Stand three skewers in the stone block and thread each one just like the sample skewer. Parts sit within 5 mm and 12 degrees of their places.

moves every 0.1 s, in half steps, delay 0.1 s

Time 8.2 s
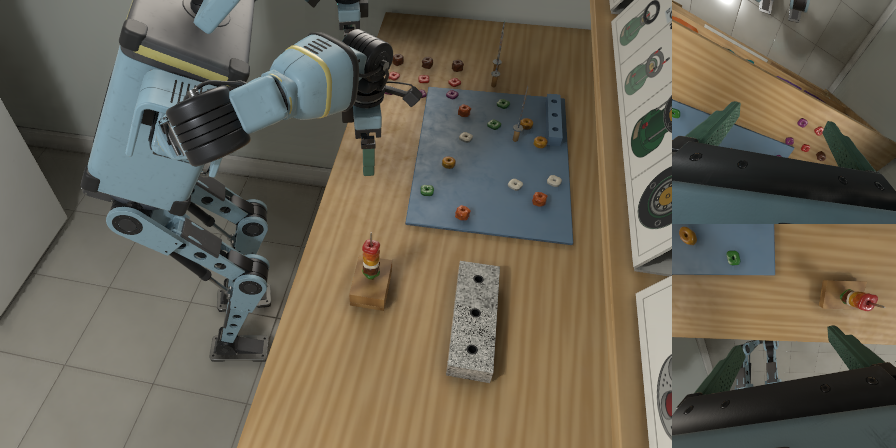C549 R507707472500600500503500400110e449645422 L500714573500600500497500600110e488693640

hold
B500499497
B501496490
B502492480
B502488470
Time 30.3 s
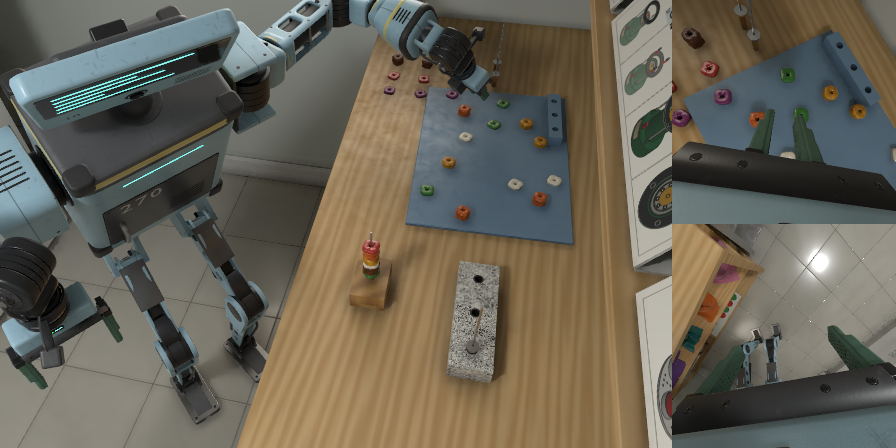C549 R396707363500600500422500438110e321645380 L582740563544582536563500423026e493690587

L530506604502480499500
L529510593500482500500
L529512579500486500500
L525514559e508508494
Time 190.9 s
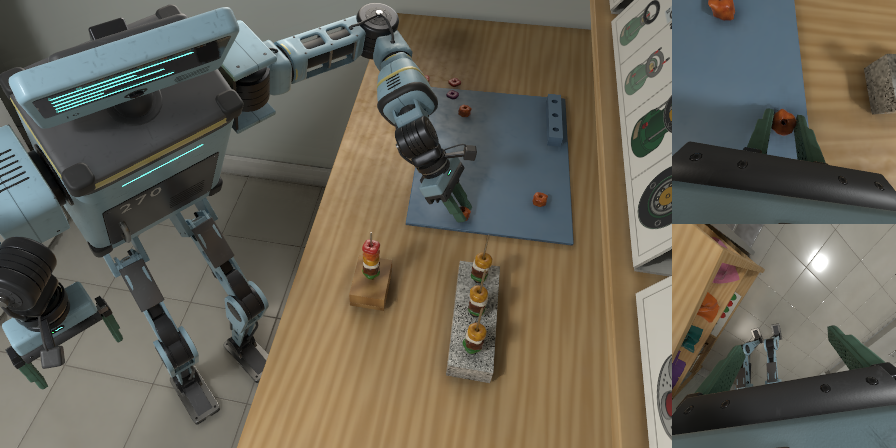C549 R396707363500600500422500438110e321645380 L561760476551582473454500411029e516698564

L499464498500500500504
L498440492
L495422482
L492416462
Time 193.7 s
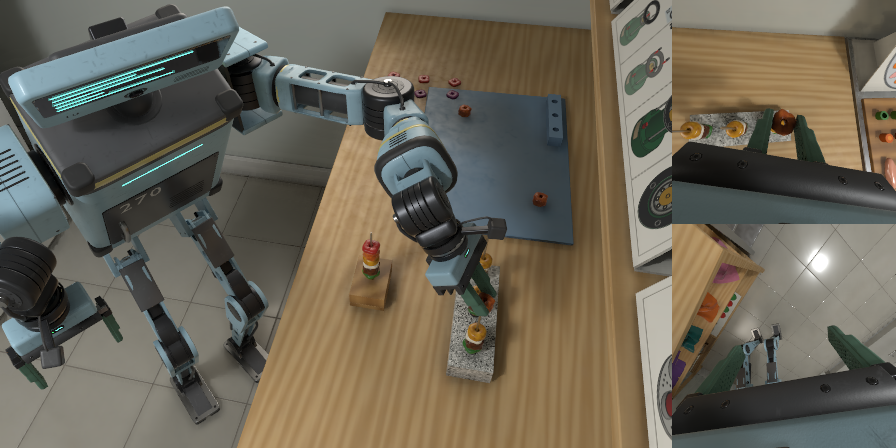C549 R396707363500600500422500438110e321644380 L553716388551582473454500411029e518686479

L499522503
L498530501
L498536501
L503546501
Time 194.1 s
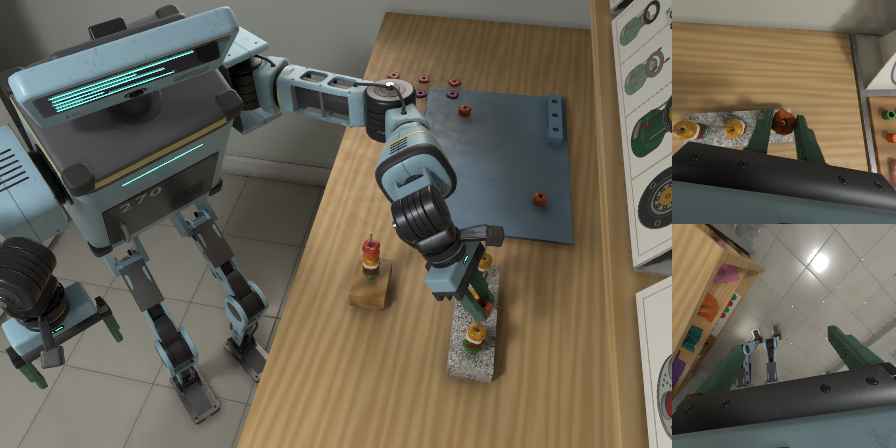C549 R396707363500600500422500438110e321644380 L553723389551582473454500411029e519689480

L504552500
L504550500
L502540499
L500526500
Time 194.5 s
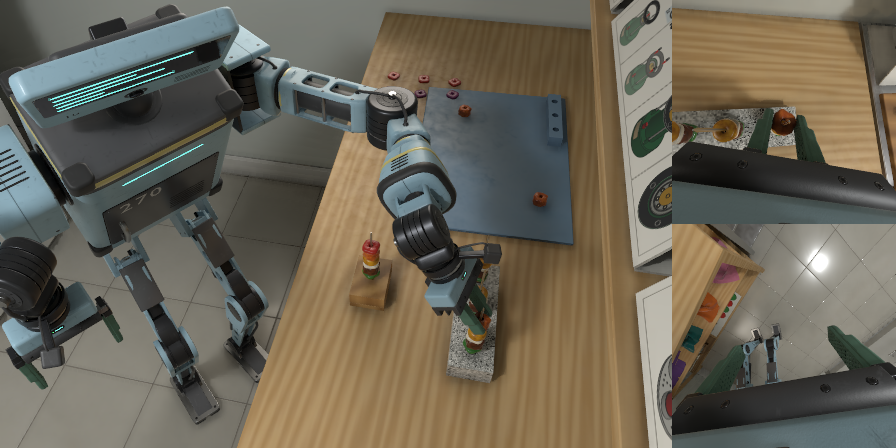C549 R396707363500600500422500438110e321644380 L554733389551582473454500411029e520694480

L500512500
L500504500
hold
hold
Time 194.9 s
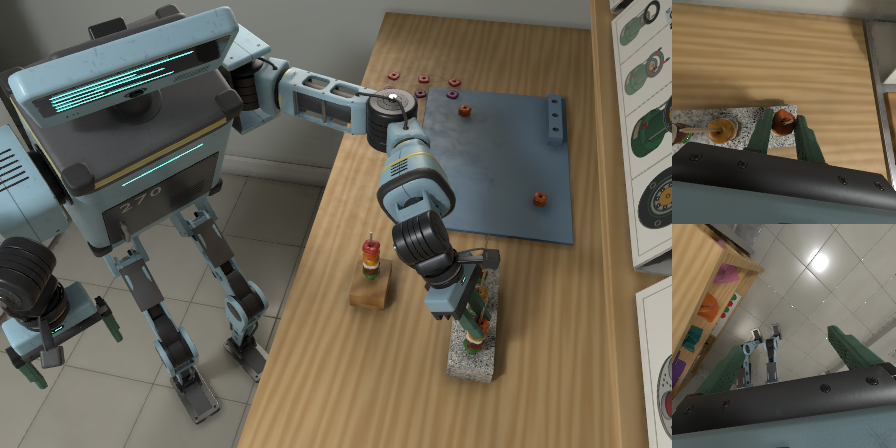C549 R396707363500600500422500438110e321644380 L554734389551582473454500411029e520695480

L500504500500500500519
hold
hold
hold
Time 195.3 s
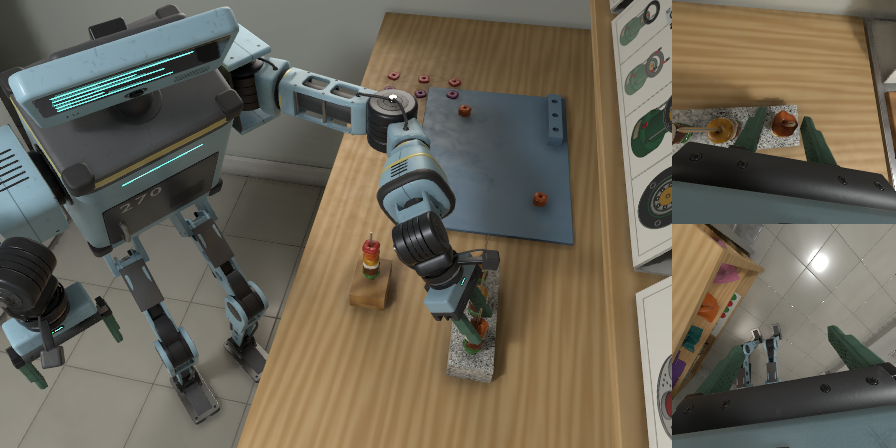C549 R396707363500600500422500438110e321644380 L554735389551582473454500411048e520695480

L491494505
L478488514
L465482529
L456478549500498500500
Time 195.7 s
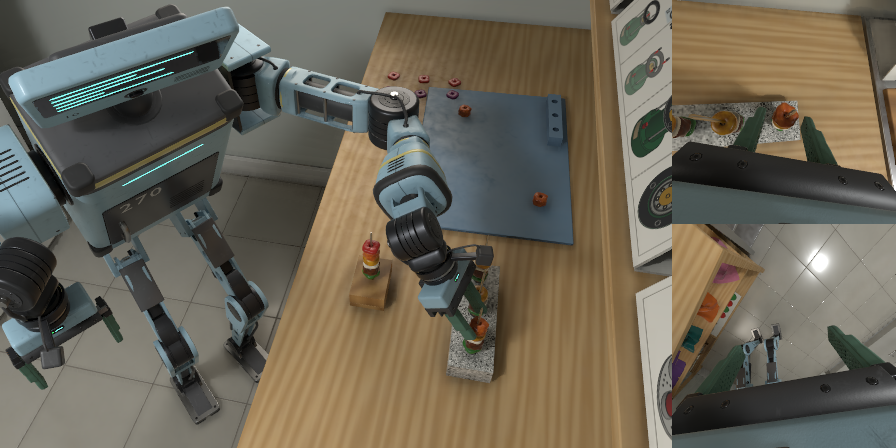C549 R396707363500600500422500438110e321644380 L549733392551582473454500411048e521694484

L458474571500492500500e523484558
L467474591500488500500e524480573
L483482603501488502500
L499484608501486502500
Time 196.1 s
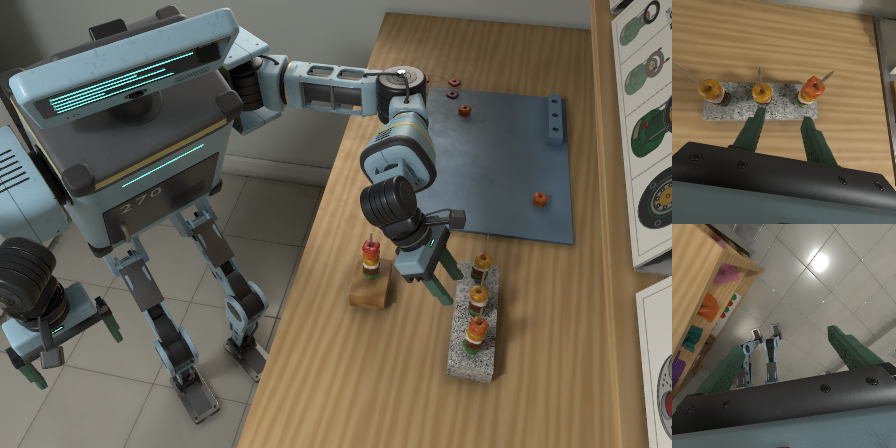C549 R396707363500600500422500438110e321645380 L542727410553581476460499408048e527691499

L515494609503486501500
L529498611503486501500
L539504608501486502500
L549506601500486500500
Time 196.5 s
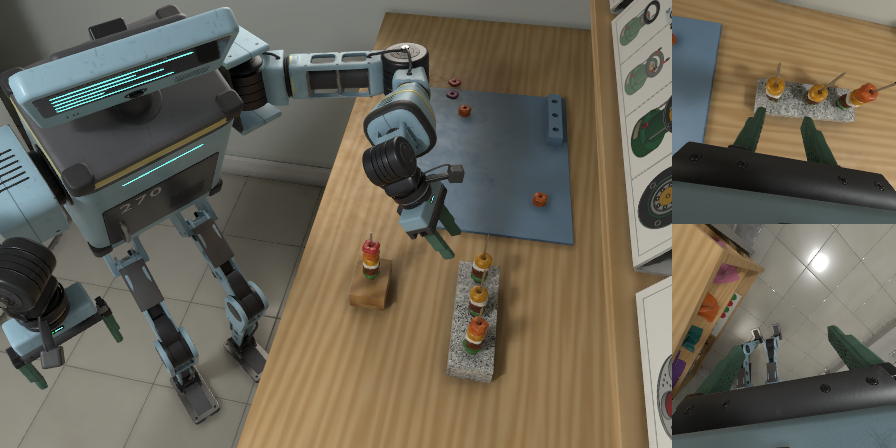C549 R396707363500600500422500438110e321645380 L547727431555582482468500405048e529691515

L557508594500486500500
L562510592501486502500e489502580
L570514590501486502500e485502577
L575518585502486499500e484506566
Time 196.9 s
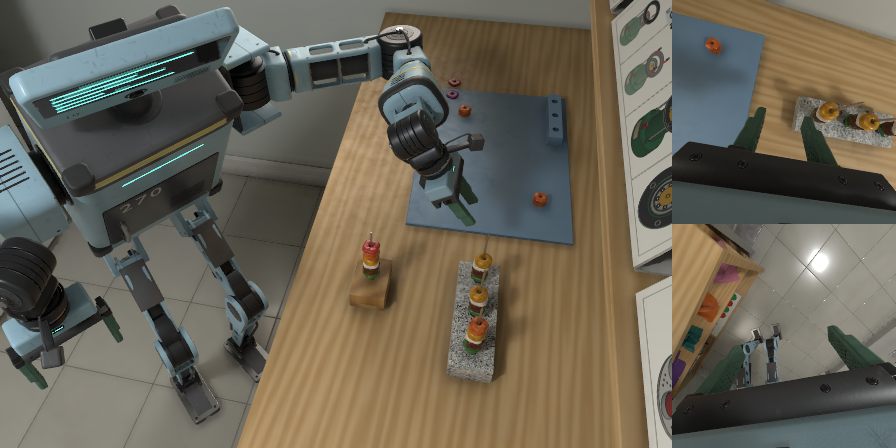C549 R396707363500600500422500438110e321645380 L560729452556582487478500402048e528693534

L579522576502486499500
L583522570500486500500
L586522564500488500500
L588524563500486500500
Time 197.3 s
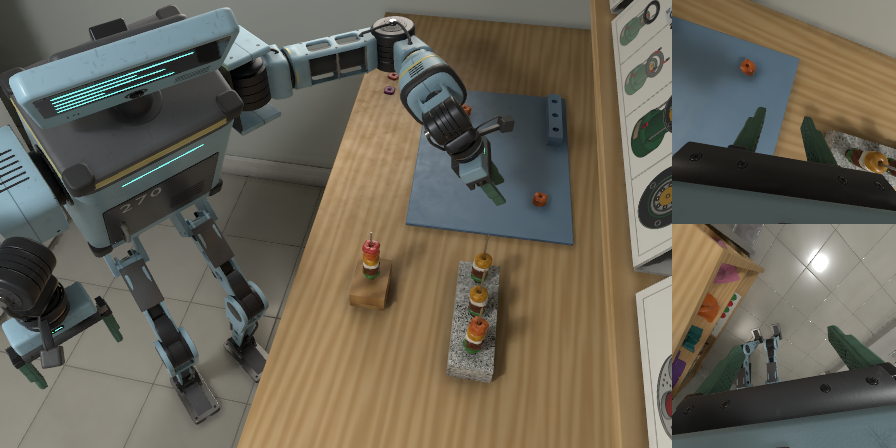C549 R396707363500600500422500438110e321645380 L580734470557582494490500401048e524695547

L587528557499486498500
L589534551499486498500
L582538542500488500500
L569544530502490499500
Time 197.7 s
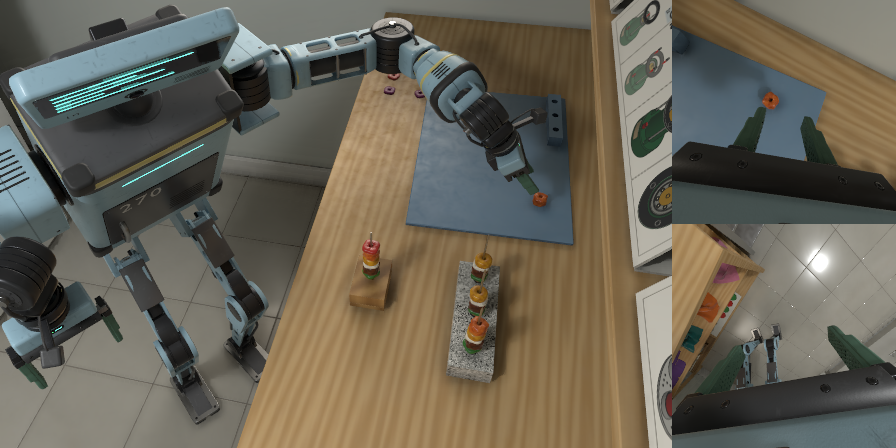C549 R396707363500600500422500438110e321645380 L599741482557582500500500400048e524697546

L549544518501492497500e507504478
L528540511
L511524504
L501512502500500500500
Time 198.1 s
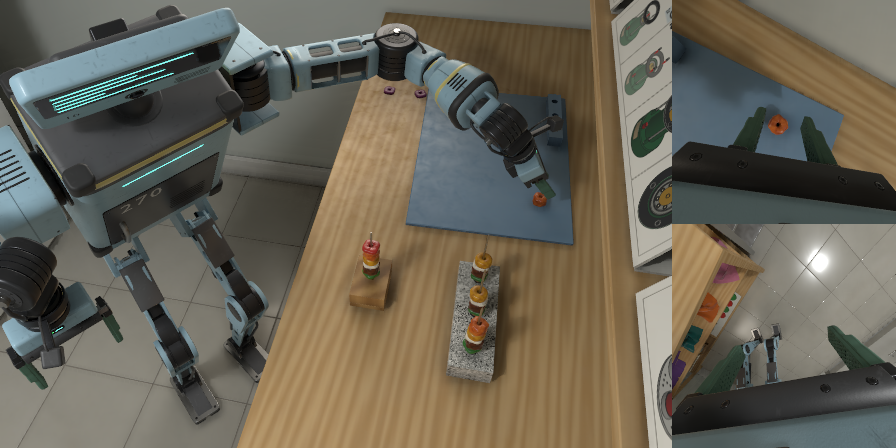C549 R396707363500600500422500438110e321645380 L607750485557582502504500400048e525699543

L500502500
hold
hold
L498520501
L495540503
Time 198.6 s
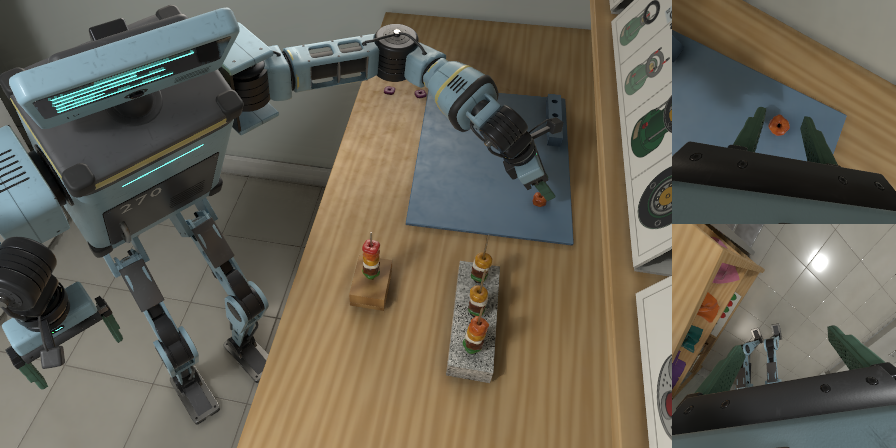C549 R396707363500600500422500438110e321645380 L607751485557582502504500400048e525699543

L495544503
L498534501
L497522499
L498510501
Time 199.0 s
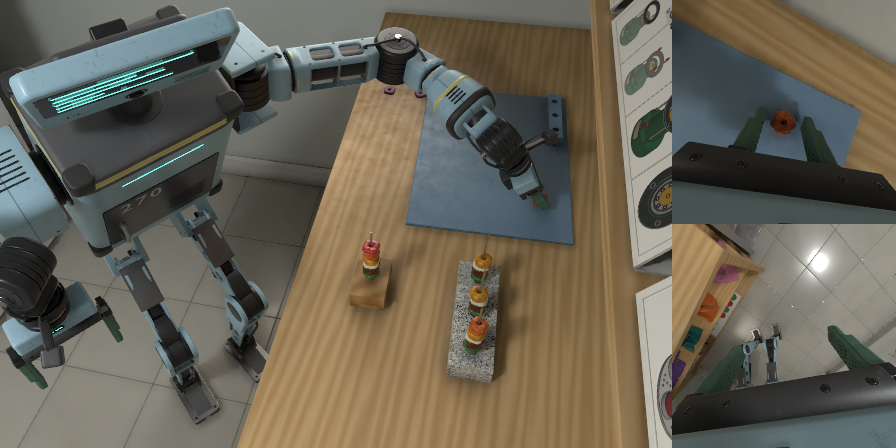C549 R396707363500600500422500438110e321645380 L606759485557582502504500400048e525701542

L500504500
hold
hold
L500500500500500500474
hold
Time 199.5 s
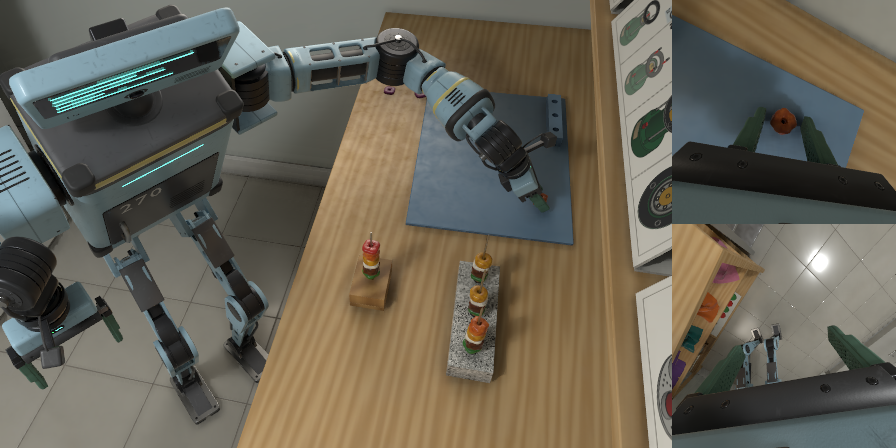C549 R396707363500600500422500438110e321645380 L606760485557582502504500400048e525701542

hold
hold
L500496500
L498484501
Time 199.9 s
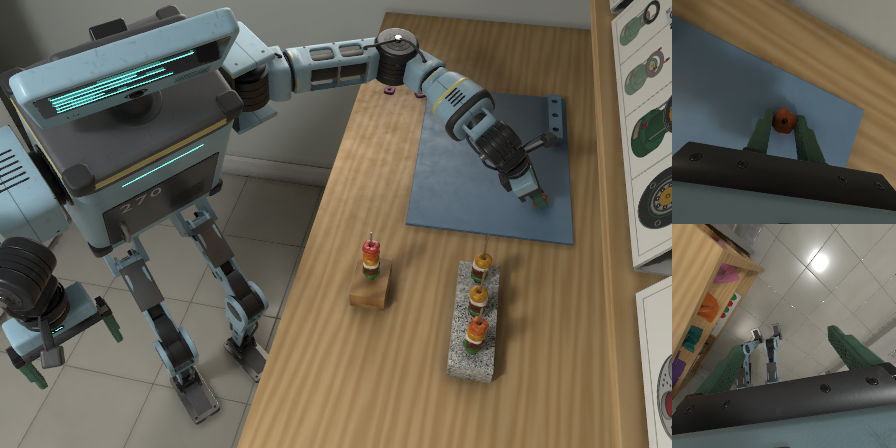C549 R396707363500600500422500438110e321645380 L606760485557582502504500400029e525701542

L497466499
L495444496500504500500
L494428488500508500500
L487416480500512500500
